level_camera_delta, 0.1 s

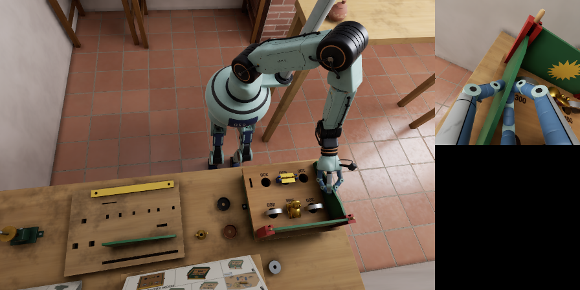R 516 916 251, 13 57 -81, -99 6 -12, 3, tips 0 -13 145, 7 5 143, -4 6 142. Base. Camera 1870, 6 90 43, 100 -7 0

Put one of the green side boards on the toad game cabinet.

R500500500500500500497t500511495i489493493m509493494 B500500500
